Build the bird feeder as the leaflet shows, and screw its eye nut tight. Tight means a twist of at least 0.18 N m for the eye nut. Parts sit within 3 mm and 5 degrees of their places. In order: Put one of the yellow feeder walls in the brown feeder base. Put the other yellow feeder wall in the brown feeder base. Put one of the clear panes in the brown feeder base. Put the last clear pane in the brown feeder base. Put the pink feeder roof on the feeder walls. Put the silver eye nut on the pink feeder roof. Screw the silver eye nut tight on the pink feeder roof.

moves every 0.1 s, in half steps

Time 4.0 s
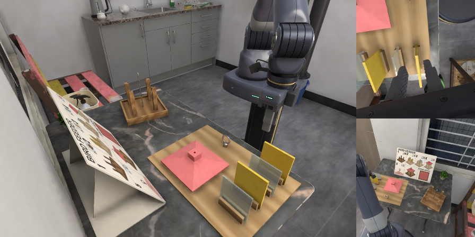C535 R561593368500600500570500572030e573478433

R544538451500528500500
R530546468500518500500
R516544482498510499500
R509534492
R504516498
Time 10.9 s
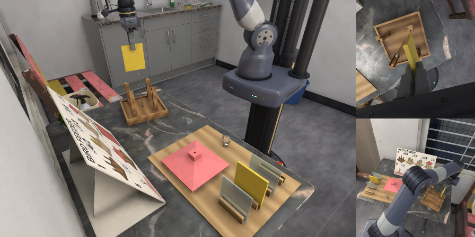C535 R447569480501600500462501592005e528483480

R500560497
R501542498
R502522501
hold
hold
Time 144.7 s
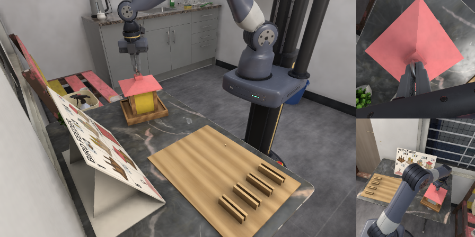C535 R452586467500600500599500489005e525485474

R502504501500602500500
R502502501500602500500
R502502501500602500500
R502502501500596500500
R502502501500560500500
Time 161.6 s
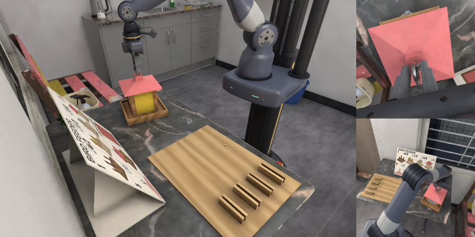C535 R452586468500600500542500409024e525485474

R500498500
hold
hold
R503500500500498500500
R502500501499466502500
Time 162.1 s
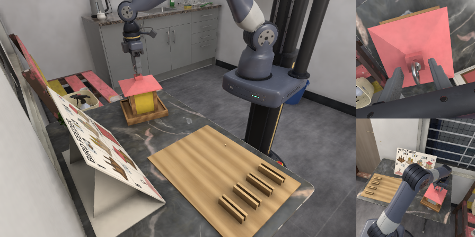C535 R452586467500600500546500411045e525485474

R502502501499424502500
R502500501500400500500
R500500500500396500500
R500500500500394500500
R502500501500394500500
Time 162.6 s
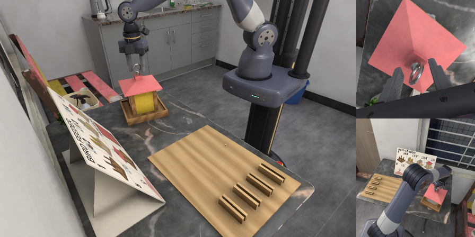C535 R452587468500600500599500483045e525485474

R503498500500396500500
R503498500500396500500
R502500501500396500500
R502500501500396500500
R500498500500396500500
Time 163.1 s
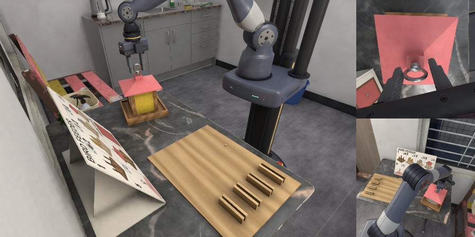C535 R452587468500600500569500573045e525485474

R500498500500396500500
R502500501500396500500
R502500501500396500500
R503498500500394500500
R501498498500398500500
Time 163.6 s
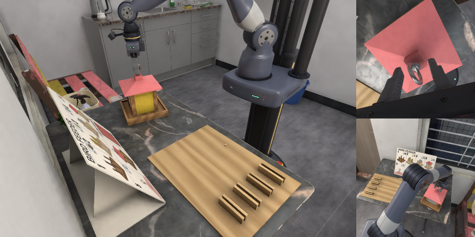C535 R452586467501600500478500598045e525485474

R500498500500430500500
hold
R502500501
R503500500500500500460
R503500500500500500460
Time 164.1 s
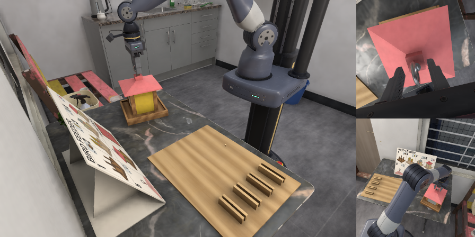C535 R452587467501600500458500591036e525485474

R502498501500500500460
hold
hold
hold
hold
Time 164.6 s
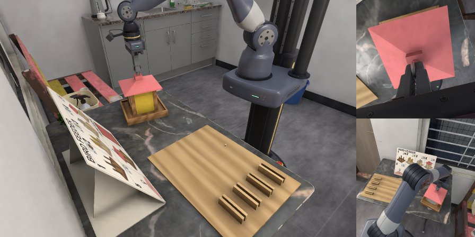C535 R452586467501600500458500591005e525485474

hold
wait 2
R502502501500514500500
R502502501500528500500
R502502501500532500500
R502502501500532500500
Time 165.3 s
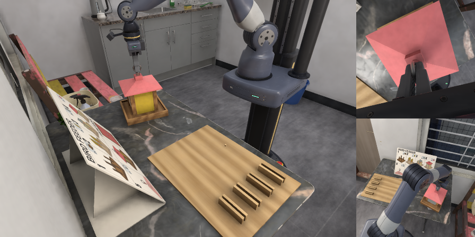C535 R452586467501600500475500597005e525485474

R502502501500534500500
R502502501500534500500
R502502501500534500500
R503502500500534500500
R502502501500534500500
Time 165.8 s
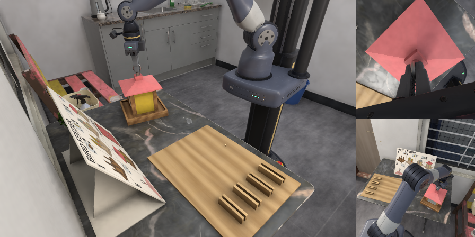C535 R452586467500600500506500600005e525485474

R502502501500534500500
R502502501500534500500
R502502501500532500500
R502502501500532500500
R502502501500534500500
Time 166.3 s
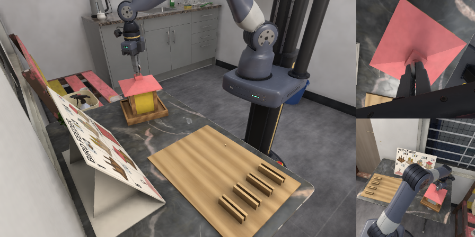C535 R452586467500600500535500594005e525485474

R502502501500534500500
R502502501500532500500
R502502501500526500500
R502498501500496500500
hold
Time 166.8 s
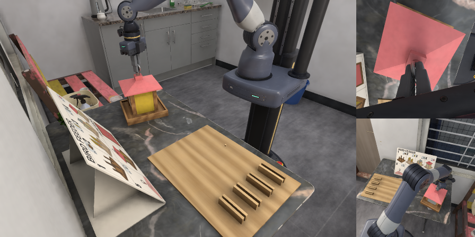C535 R452586468500600500547500588005e525485474

hold
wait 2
R502498501500502500500
R502498501500506500500
R502498501500508500500
R502498501500508500500
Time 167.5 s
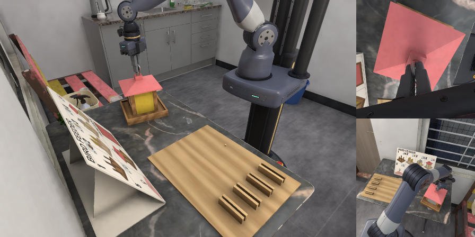C535 R452586468500600500549500587005e525485474

R502498501500508500500
R502498501500508500500
R502498501500506500500
hold
hold
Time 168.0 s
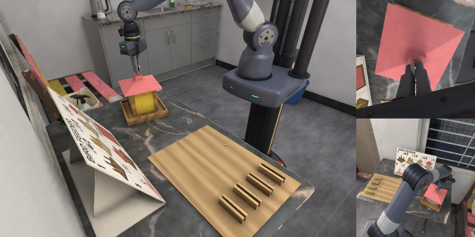C535 R452586468500600500553500585005e525485474

hold
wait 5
R502498501500504500500
R502498501500506500500
R502498501500508500500
R502500501500510500500
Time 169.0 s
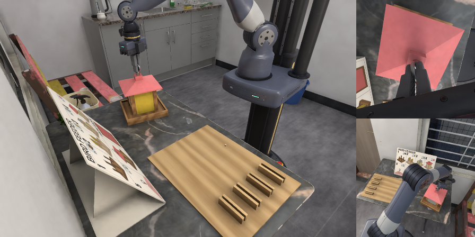C535 R452586468500600500556500583005e525485474

R500500500500510500500
R500500500500508500500
hold
hold
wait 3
R500500500500504500500
